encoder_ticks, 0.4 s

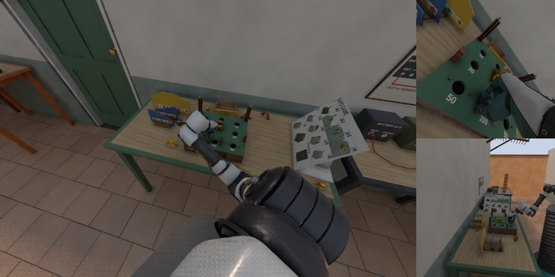R joints 13 24 105 -14 -104 50, 416 -449 101, -17 -10 -98, 49 -87 0, 9, tips 15 29 124, 16 62 125, 7 45 63, -10 43 56, -22 41 51. Torso joints 326. Base. Head -46 46. Camera 71 -63 665, 45 -50 -74, -72 -70 3
2201,2316,3239,1887,868,2618,9,15,29,124,16,62,125,7,45,63,-10,43,56,-22,41,51,326,0,0,2048,1527,2570

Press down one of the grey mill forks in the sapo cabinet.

2202,2316,3239,1889,867,2618,18,15,22,125,16,70,125,7,45,64,-11,43,57,-22,41,52,326,0,0,2048,1527,2570
